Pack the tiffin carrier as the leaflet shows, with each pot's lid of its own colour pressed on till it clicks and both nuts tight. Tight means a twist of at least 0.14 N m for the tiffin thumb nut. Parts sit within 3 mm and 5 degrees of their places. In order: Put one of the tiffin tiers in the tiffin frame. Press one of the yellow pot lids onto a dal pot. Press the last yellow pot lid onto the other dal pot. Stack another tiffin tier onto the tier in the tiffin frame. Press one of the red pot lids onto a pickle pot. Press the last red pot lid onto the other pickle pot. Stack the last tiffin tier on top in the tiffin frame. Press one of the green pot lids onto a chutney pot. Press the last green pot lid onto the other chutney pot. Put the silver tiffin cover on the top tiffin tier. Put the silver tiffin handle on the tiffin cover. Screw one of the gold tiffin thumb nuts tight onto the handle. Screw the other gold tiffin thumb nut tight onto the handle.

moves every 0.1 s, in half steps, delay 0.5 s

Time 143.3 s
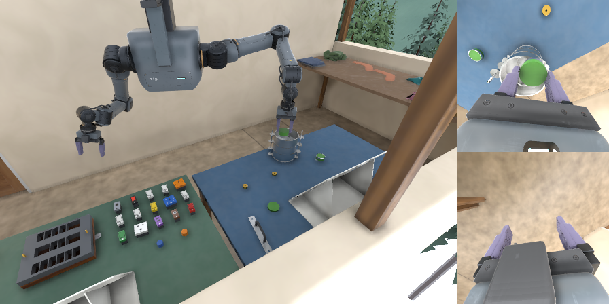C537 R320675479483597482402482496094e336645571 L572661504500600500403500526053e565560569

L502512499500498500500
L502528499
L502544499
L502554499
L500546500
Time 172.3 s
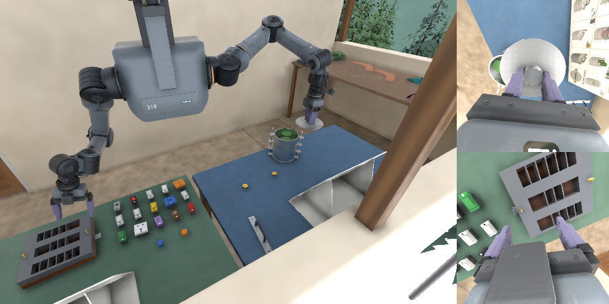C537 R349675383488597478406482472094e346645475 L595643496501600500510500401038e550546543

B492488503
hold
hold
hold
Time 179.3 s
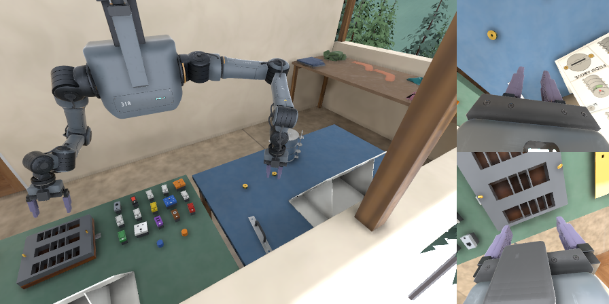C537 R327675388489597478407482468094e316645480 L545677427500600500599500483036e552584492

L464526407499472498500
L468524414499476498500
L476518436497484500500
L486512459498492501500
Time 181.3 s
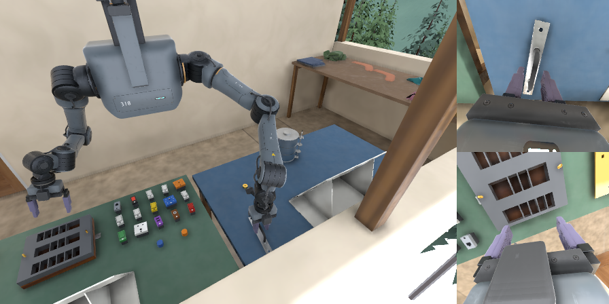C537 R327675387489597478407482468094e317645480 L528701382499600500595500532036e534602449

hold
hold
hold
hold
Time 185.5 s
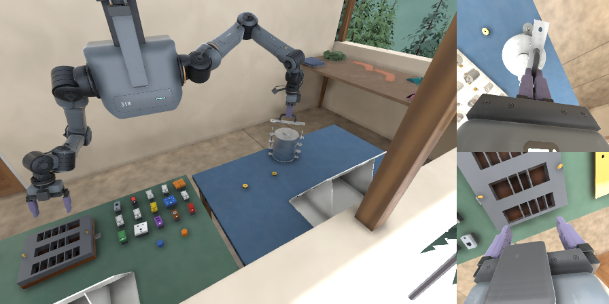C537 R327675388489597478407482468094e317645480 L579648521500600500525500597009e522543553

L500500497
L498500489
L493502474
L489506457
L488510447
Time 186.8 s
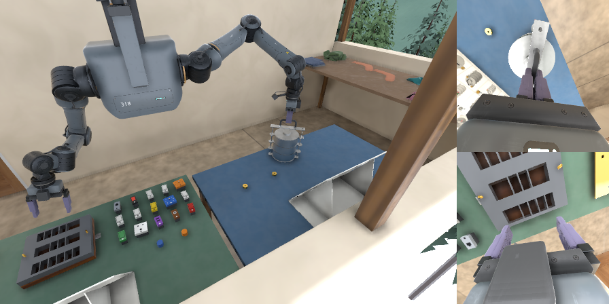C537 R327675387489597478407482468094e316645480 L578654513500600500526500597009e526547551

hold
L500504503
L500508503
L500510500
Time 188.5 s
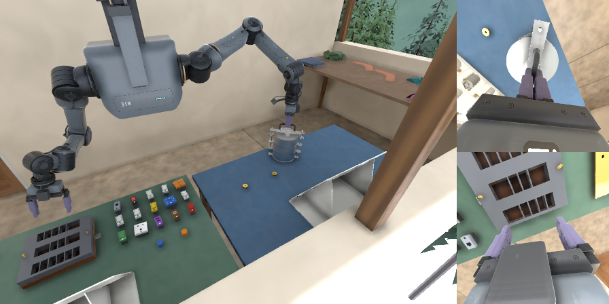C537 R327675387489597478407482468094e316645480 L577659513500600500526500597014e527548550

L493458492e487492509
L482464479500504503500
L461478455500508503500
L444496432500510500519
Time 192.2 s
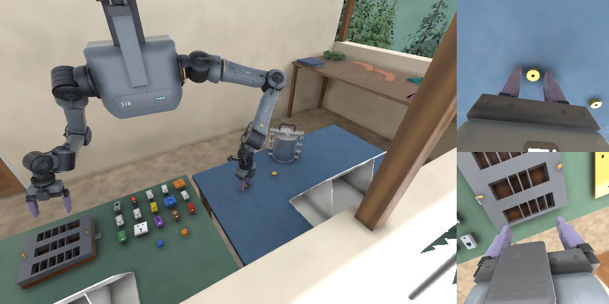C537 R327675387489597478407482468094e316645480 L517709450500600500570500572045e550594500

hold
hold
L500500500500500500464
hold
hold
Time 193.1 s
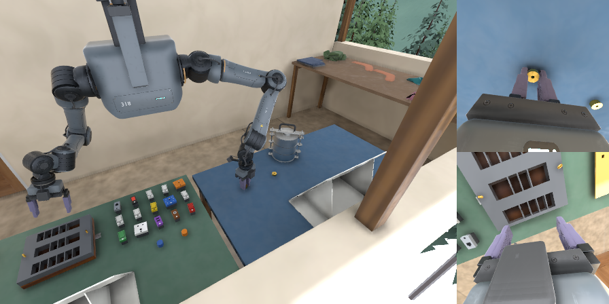C537 R327675387489597478407482468094e316645480 L517709450500600500570500572023e550595500

L500478500
L503454503
L510438515500496500500
L516428528501492502500
L528426547503488500500
L537430564502484499500
L542434572500484500500
L544438576500482500500
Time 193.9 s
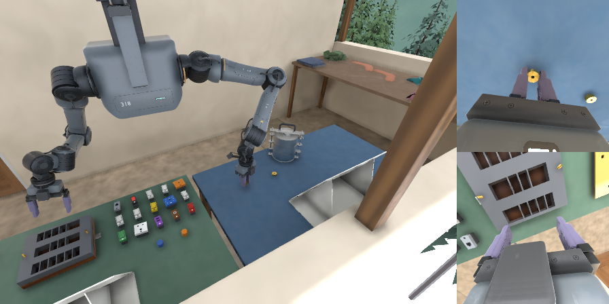C537 R327675387489597478407482468094e316645480 L517702450500600500569500572023e550592502

L544440576500482500500
L545442577500482500500e448428587
L548444577500480500500e440434584
L547448579501480502500
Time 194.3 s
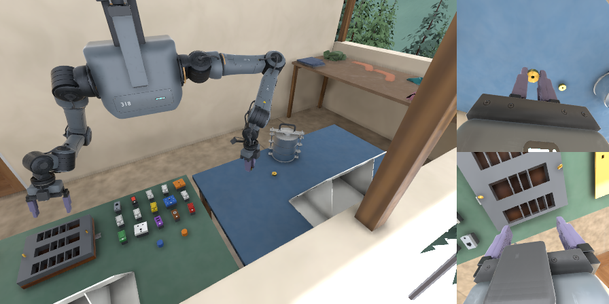C537 R327675387489597478407482468094e317645480 L525684464500600500560500580023e549573521

L550452579501482502500
L554454580500482500500
L558462582500482500500
L561472582500482500500
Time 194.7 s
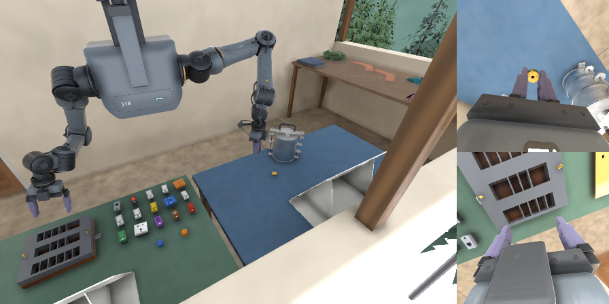C537 R327675388489597478407482468094e317645480 L535671481500600500548500588023e538556540

L562480581500484500500
L560484575500488500500
L547488557502492499500
L529494536e491500508
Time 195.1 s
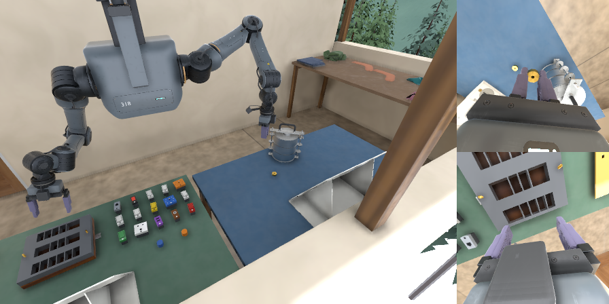C537 R327675388489597478407482468094e316645480 L547661499500600500535500594023e524544552

L513498518502498499500
hold
hold
hold
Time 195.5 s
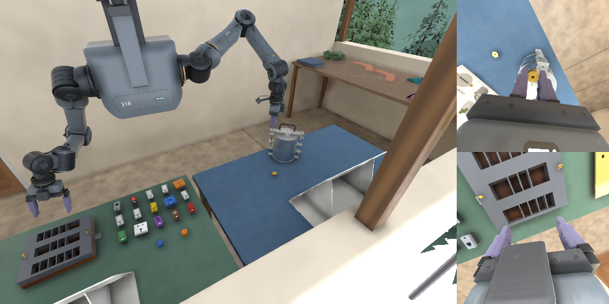C537 R327675388489597478407482468094e316645480 L560657515500600500526500597023e518540555

hold
L490504501
L481510503498500501500
L484516503
L490518501
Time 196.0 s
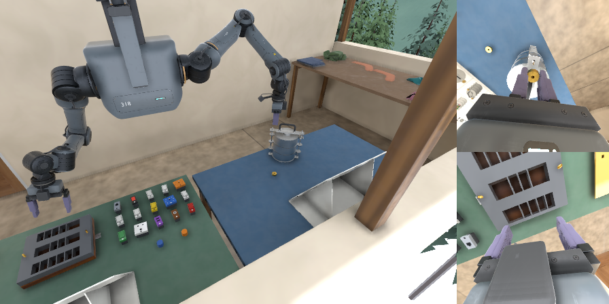C537 R327675387489597478407482468094e316645480 L561657517500600501525499597023e517541555

L494516500
L498514501
L501510502
L502508499
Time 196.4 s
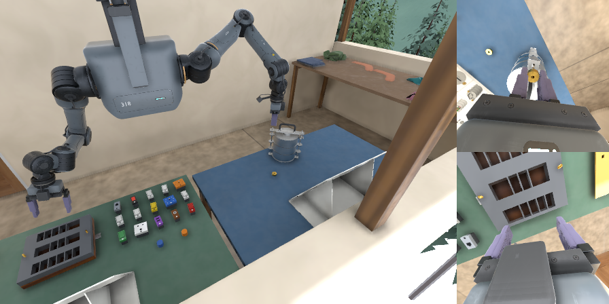C537 R327675388489597478407482468094e316645480 L558659518500600500525500597023e517541556

L500506500
hold
hold
hold
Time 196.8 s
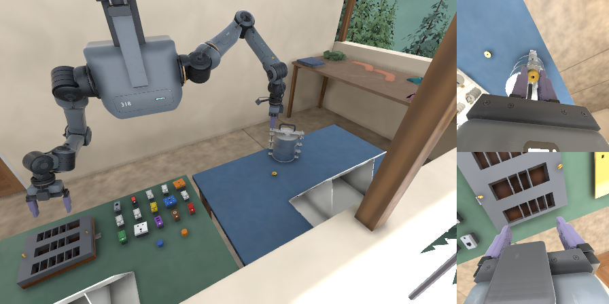C537 R327675387489597478407482468094e316645480 L558662518499600500525500597023e518542556

L500504500
L500510500
L500512500
L499510498500508500500
L499506498500544500500
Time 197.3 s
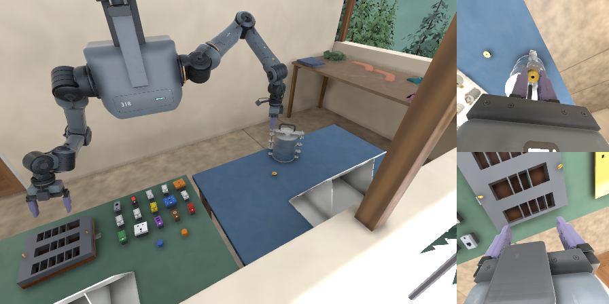C537 R327675387489597478407482468094e316645480 L558663518500600500525500597023e518543556

L499502498500582500500
L499504498500598500500
L499504498500602500500e510484484
L499504498500602500500
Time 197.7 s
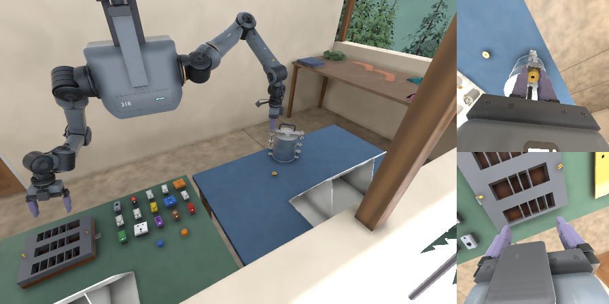C537 R327675387489597478407482468094e316645480 L558665518500600500526500597023e519544555

L499504498500602500500
L499504498500604500500
L499504498500604500500e508490485
L499504498500602500500
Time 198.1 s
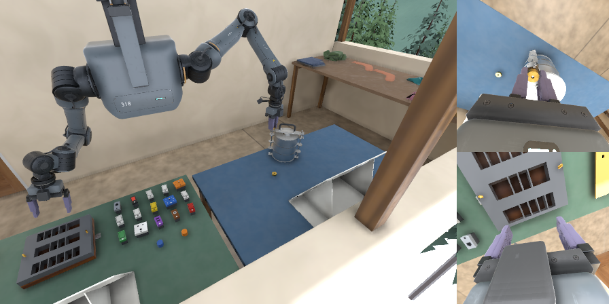C537 R327676388489597478407482468094e316645480 L558665518500600500576500565023e520541553

L499504498500602500500
L499504498500602500500
L499504498499604498500
L499504498499604498500
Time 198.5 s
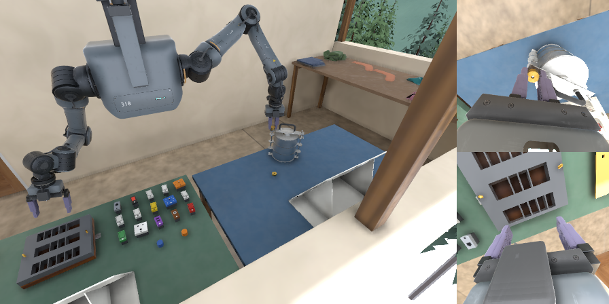C537 R327676388489597478407482468094e316645480 L558665518500600500600500492023e522536548

L499504498500602500500
L497504500500602500500
L497504500500604500500e508492482
L497504500500604500500
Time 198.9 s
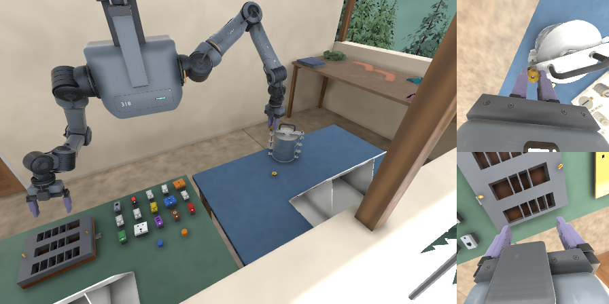C537 R327676387489597478407482468094e316645480 L558665518500600500565500424023e524533544

L497504500500602500500
L497504500500602500500
L497504500500602500500
L497504500500602500500
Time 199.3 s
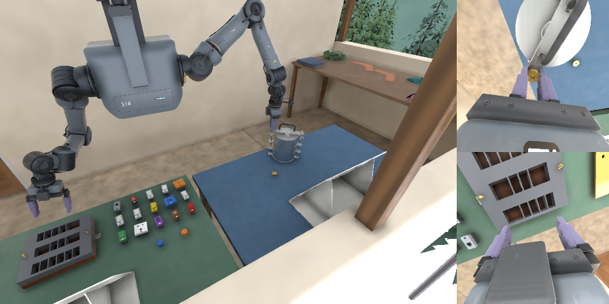C537 R327675387489597478407482468094e316645480 L558665518500600500492500400023e526530539

L497504500500602500500
L497504500500604500500e509496479
L497504500500604500500
L497504500500602500500
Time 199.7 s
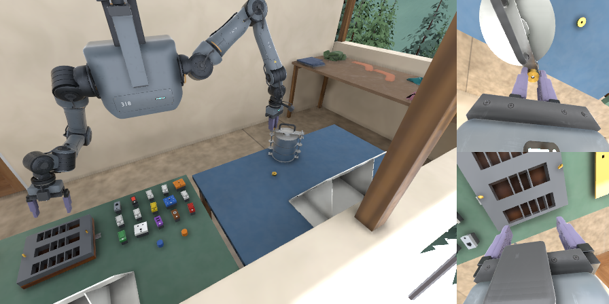C537 R327676387489597478407482468094e316645480 L558665518500600500424500435023e528527534

L497504500500602500514
L497504500500602500508
L497504500500588500500
L499504498500514500500
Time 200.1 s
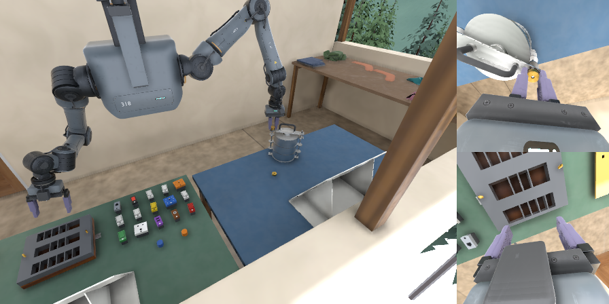C537 R327676388489597478407482468094e316645480 L558665518500600500402500518023e530525527

L499504498500436500500
L500502500500402500500
L501500502500396500500e489508533
L501500502500396500500
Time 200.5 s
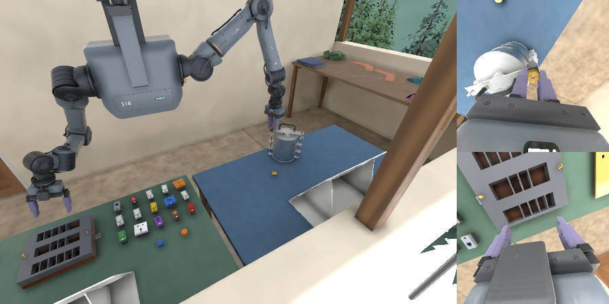C537 R327676387489597478407482468094e316645480 L558665518500600500439500580023e532523521

L500500500500396500500
L500500500500396500500
L500500500500396500500
L500500500500396500500
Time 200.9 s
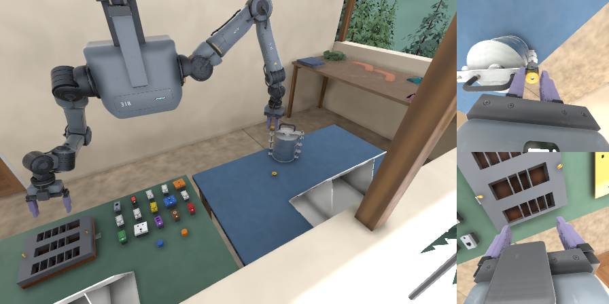C537 R327675387489597478407482468094e316645480 L558665518500600500404500529031e531525526

L500500500500396500500e489512530
L500500500500396500500
L500500500500396500500
L500500500501396502500
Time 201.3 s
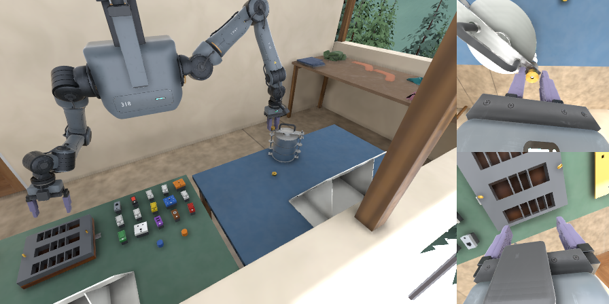C537 R327675387489597478407482468094e316645480 L558665518500600500413500451031e529527532

L500498500501396502500
L500500500500396500500
L500500500500396500500e489520530
L500500500500396500500
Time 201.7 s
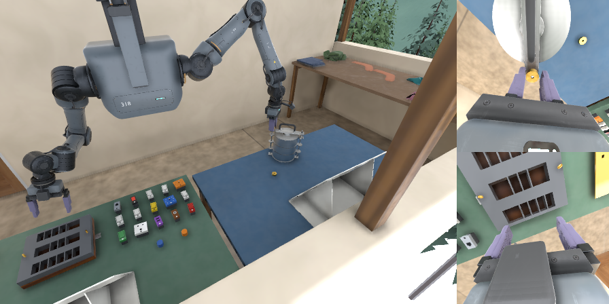C537 R327675387489597478407482468094e316645480 L558665518500600500476500403031e527529538

L500500500500396500500
L500500500500396500500
L500500500500394500500
L500500500500394500500
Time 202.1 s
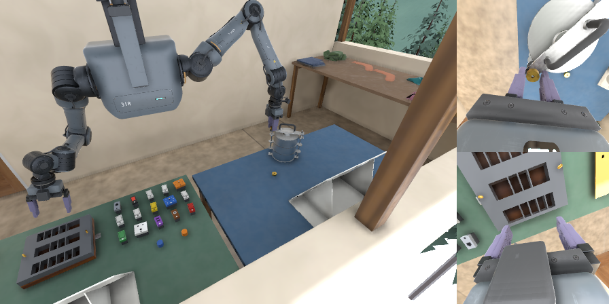C537 R327675387489597478407482468094e316645480 L558665518500600500544500410031e525531541

L500500500500396500500
L500500500498396501500
L500500500498396501500e490522522
L501500502501396502500
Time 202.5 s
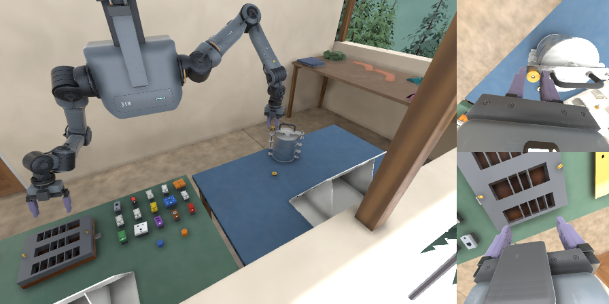C537 R327675387489597478407482468094e316645480 L558665518500600500595500470031e523535547

L500498500501396502469
L500498500500396500500
L500500500500402500500e490522519
L500502500500440500500
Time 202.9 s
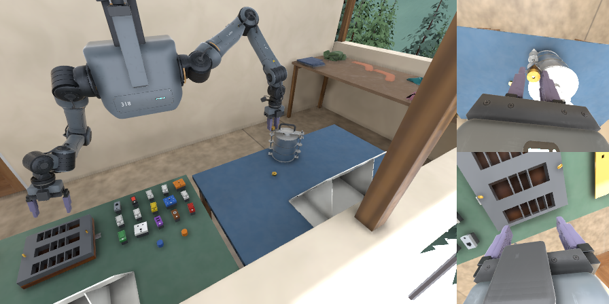C537 R327675387489597478407482468094e316645480 L558665518500600499587500549031e521539551

L500502500500480500500
hold
hold
hold
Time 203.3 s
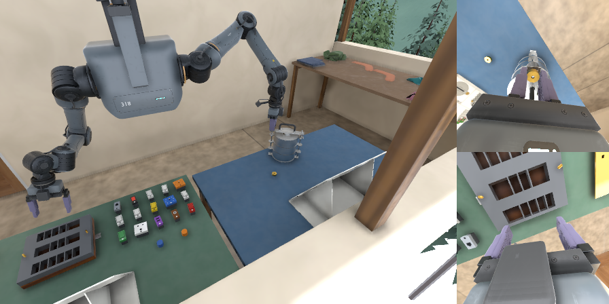C537 R327675387489597478407482468094e316645480 L558665518500600500526500597025e520543555

hold
L500502500500546500500
L500502500500590500500
L500502500500604500500
L500502500500606500500
L499502498500606500500e508484485
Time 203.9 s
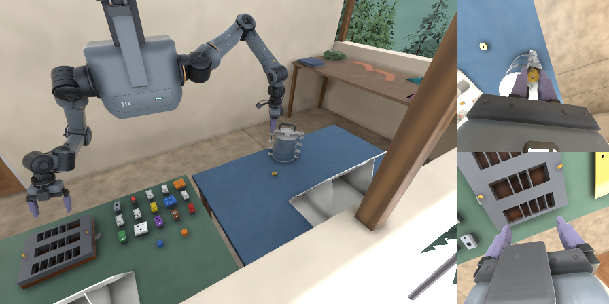C537 R327675387489597478407482468094e316645480 L558665518500600500508500600024e519545556

L499502498500606500500
L499502498500606500500
L499502498500606500500
L499502498500604500500
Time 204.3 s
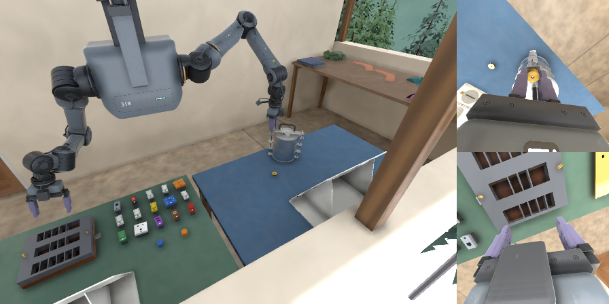C537 R327675387489597478407482468094e316645480 L558665518500600500558500581024e520542554

L499502498500604500500
L499502498500606500500e507488483
L499502498500606500500
L499502498500604500500
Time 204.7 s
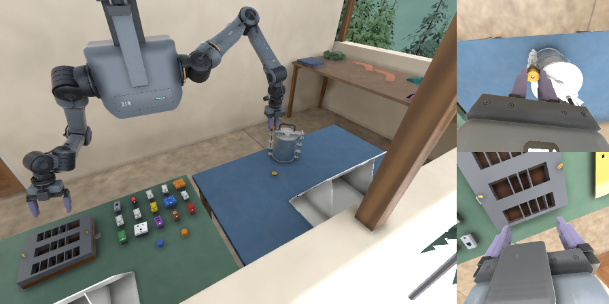C537 R327676388489597478407482468094e317645480 L558665518500600500599500513024e522538550

L499502498500604500500
L499502498500604500500
L497502500500604500500
L497502500500606500500
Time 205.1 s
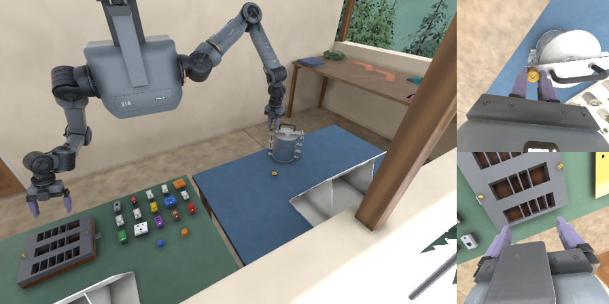C537 R327676388489597478407482468094e316645480 L558665518500600500571500430024e524533544

L497502500500606500500e507492481
L497502500500604500500
L497502500500604500500
L497502500500604500500
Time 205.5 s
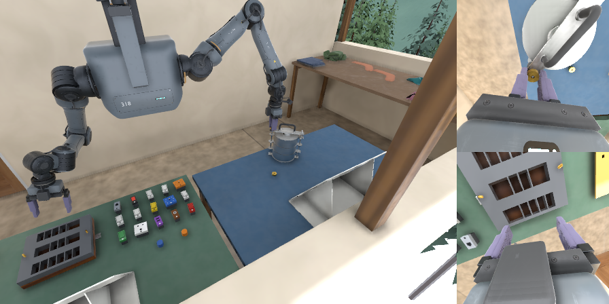C537 R327675388489597478407482468094e316645480 L558665518500600500499500400024e527530538

L497502500500604500500
L497502500500604500500
L498502501500604500500
L498502501500604500500e509496479
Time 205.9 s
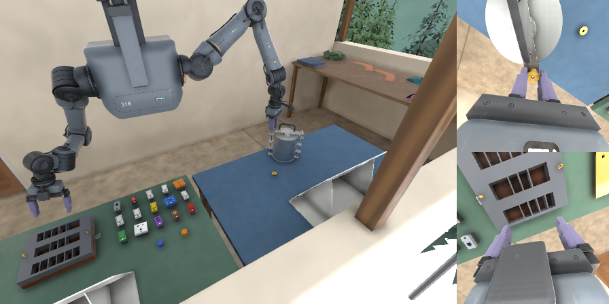C537 R327676388489597478407482468094e316645480 L558665518500600500427500432024e528527533

L500502500500604500514
L500502500500604500507
L499502498500590500500
L500502500500516500500
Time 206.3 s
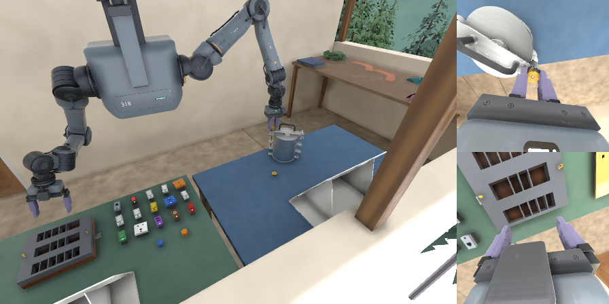C537 R327676387489597478407482468094e316645480 L558665518500600500400500506024e530525526

L500502500500436500500
L501500502500400500500
L501500502500396500500
L500500500500396500500e489508533
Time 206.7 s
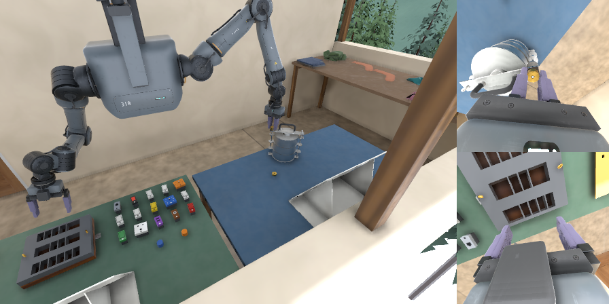C537 R327676387489597478407482468094e316645480 L558665518500600500434500575024e532524521

L500500500500396500500
L500500500500396500500
L500500500500396500500
L500500500500396500500
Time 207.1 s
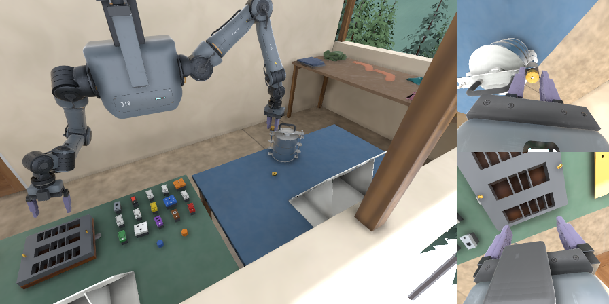C537 R327675387489597478407482468094e316645480 L558665518500600500412500547031e531524524

L500500500500394500500
L500500500500394500500e491514529
L500500500501396502500
L500500500501396502500
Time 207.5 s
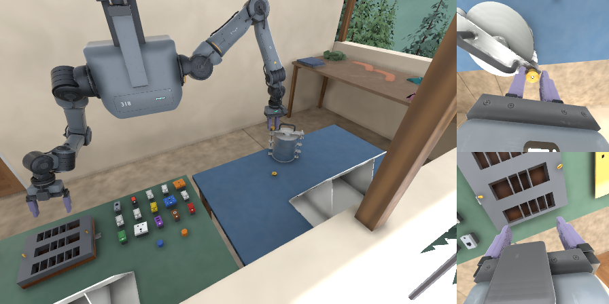C537 R327675388489597478407482468094e317645480 L558665518500600500405500469031e529526531

L500500500500396500500
L500500500500396500500
L500500500500396500500e489518528
L500500500500396500500
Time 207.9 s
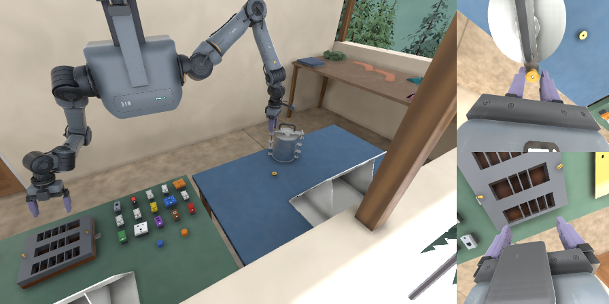C537 R327675387489597478407482468094e317645480 L558665518500600500457500410031e527529536

L500500500500396500500
L500500500500396500500
L500500500500396500500
L500500500500396500500
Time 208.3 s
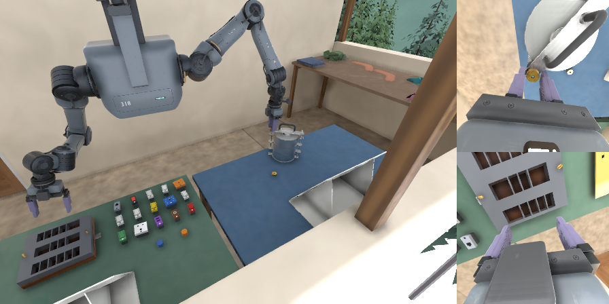C537 R327675387489597478407482468094e317645480 L558665518500600500545500411031e525533543

L500500500498396501500e490522522
L500500500498396501500
L500500500501394502500
L500500500501394502500
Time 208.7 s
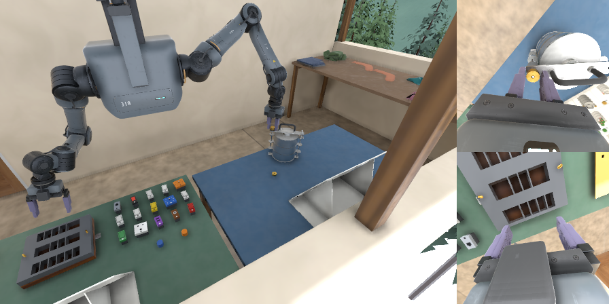C537 R327675387489597478407482468094e317645480 L558665518500600500592500461031e523535547

L500500500500396500469e492520518
L501500502500396500500
L500500500500404500500
L500500500500440500500
